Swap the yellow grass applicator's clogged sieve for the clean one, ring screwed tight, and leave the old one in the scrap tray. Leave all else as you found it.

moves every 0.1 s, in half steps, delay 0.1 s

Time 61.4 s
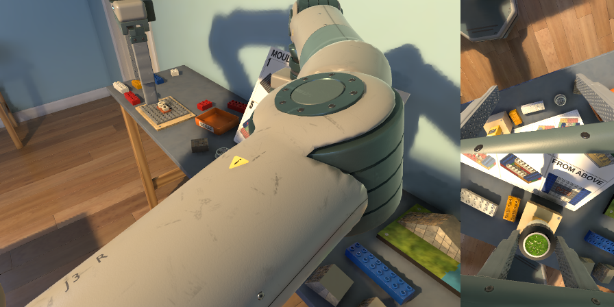C536 R532604383497600500576502435059e519538298 L454571406500600500461500592128e371493422

hold
hold
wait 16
R499498496500484500500
R499498496500454500500
R499498496501424502500
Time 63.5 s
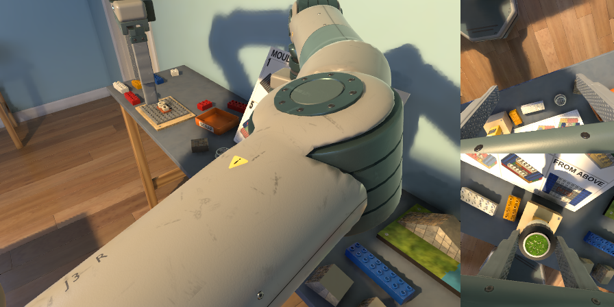C536 R532604383497600500581502441059e519538298 L454571406500600500461500592128e371493422

R499498496503404500500
R499498496503396500500
R499498496503394500500
R497498497501392502500
R497498497501392502500
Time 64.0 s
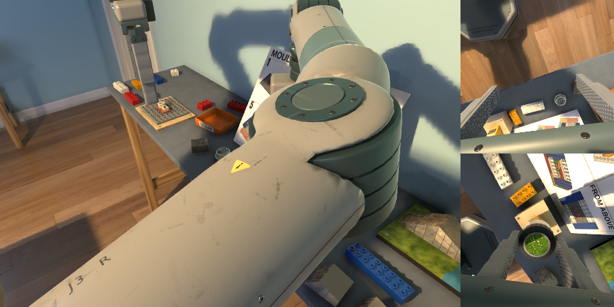C536 R532604383497600499600503507059e518540299 L454571406500600500461500592128e371493422

R497498497501392502500
R497498497501392502500
R499498496501392502500
R499498496501392502500
R499498496501392502500
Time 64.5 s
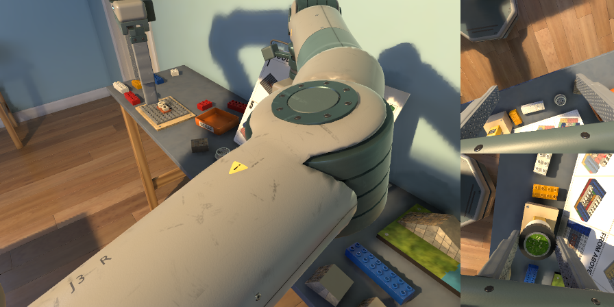C536 R532604383498600498568503573059e518541300 L454571406500600500461500592128e371493422

R499498496501392502500
R499498496501392502500
R500498497501392502500
R499498498501392502500
R499498498501392502500
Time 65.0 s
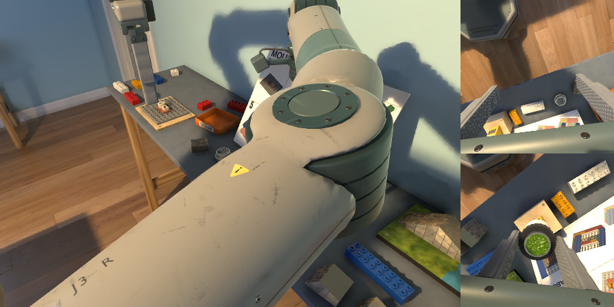C536 R532603383499600498508502600059e518541300 L454571406500600500461500592128e371493422

R497498497501392502500
R497498497504392502500
R497498497504392502500
R499498498503406503500
R499498498501438502500
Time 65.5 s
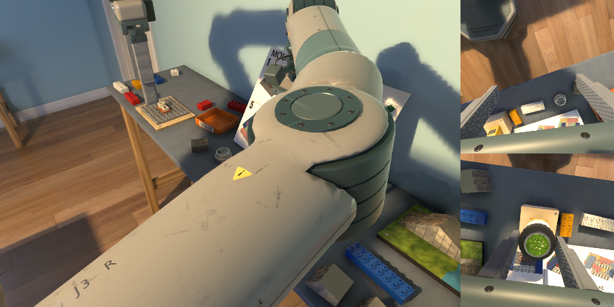C536 R532603383500600498434501575059e518542300 L454571406500600500461500592128e371493422

hold
hold
hold
hold
hold
R497498497500500500500
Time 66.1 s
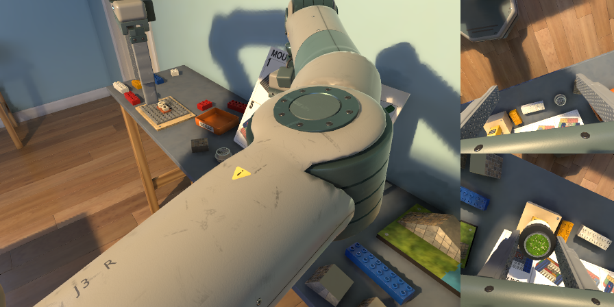C536 R532603383500600498424502565059e518542300 L454571406500600500461500592128e371493422

R497496497
hold
R499494496
hold
hold
R497498497
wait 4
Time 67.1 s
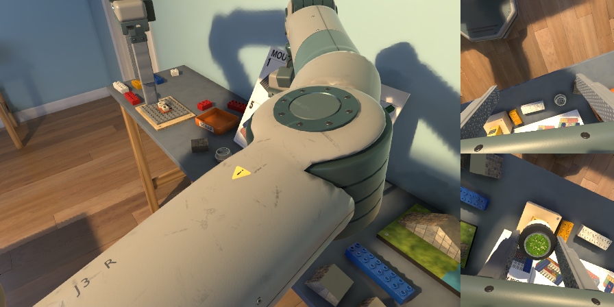C536 R532603383500600497424502565059e517542300 L454571406500600500461500592128e371493422

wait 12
R497498497500500500515
hold
hold
R499498496
hold
hold
hold
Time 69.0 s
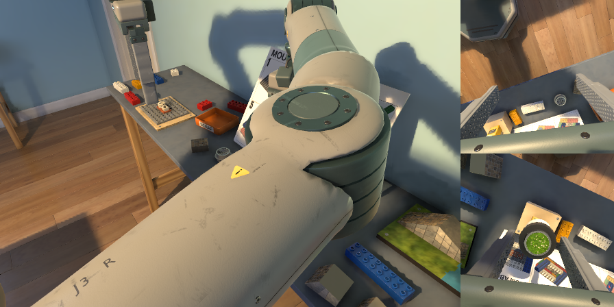C536 R532603383500600497424502565074e517542300 L454571406500600500461500592128e371493422

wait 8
R497498497501500502500
hold
R497498497504500502500
hold
R499496498504500502500
hold
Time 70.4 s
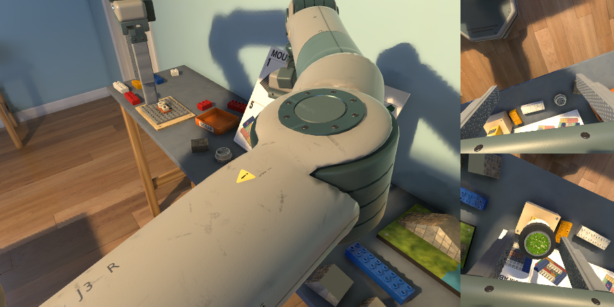C536 R532603383499600499424500565074e518542300 L454571406500600500461500592128e371493422

R499498498501500502500
hold
R499498496
hold
hold
hold
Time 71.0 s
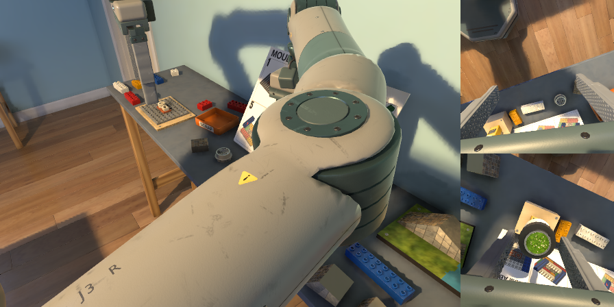C536 R532603383499600499424499565074e519542299 L454571406500600500461500592128e371493422

R497498497500504500500
R497498497500526500500
R497498497500552500500
R497498497500570500500
R499498496499578498500
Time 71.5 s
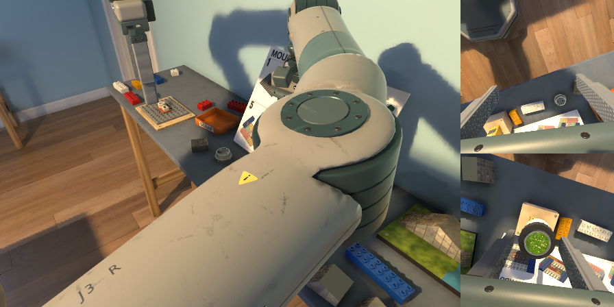C536 R532603383498600499436499577074e519542299 L454571406500600500461500592128e371493422

R499498496499582498500
R497498497499584498500
R497496497500584500500
R497496497500584500500
R499496496500584500500
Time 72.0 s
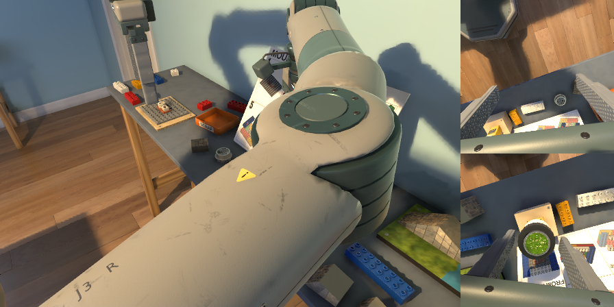C536 R532603383499600499493500600074e519541299 L454571406500600500461500592128e371493422

R499498496500584500500
R500498497500584500500
R500498497499582498500
R499498496497582500500
R497498497497584500500
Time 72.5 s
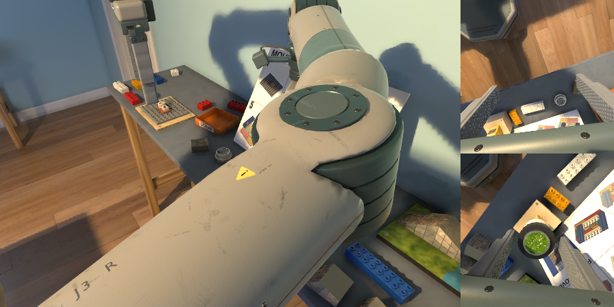C536 R532603383499600499549501587074e518541299 L454571406500600500461500592128e371493422

R497498497500584500500
R497498497500584500500
R499498496500584500500
R499498496500584500500
R499498496499584498500
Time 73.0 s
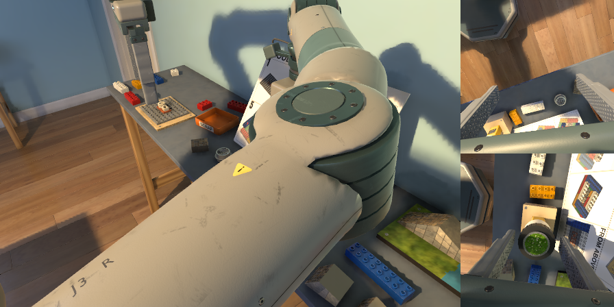C536 R532603383498600499589502546074e518540299 L454571406500600500461500592128e371493422

R497498497499584498500
R497498497499584498500
R497498497500582500500
R499498496500582500500
R499496496500584500500
